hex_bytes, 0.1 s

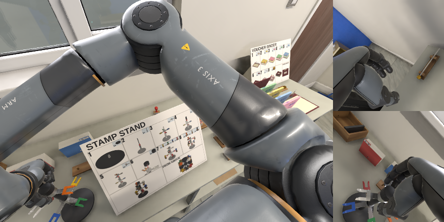R -331 420 109, 1 100 0, -66 1 75, 42, tips 17 17 123, 26 76 125, 6 76 125, -13 40 66. L -549 360 -16, 0 100 0, -8 0 100, 42, tips 16 -18 123, 26 -76 124, 6 -76 124, -13 -40 67. Base. Camera 622, 0 72 70, 100 0 0

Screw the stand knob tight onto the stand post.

8017F980A7F98155C98DD800800800800800800800800800800800800800800800800800800910800800800800800800800800800800800800800800800
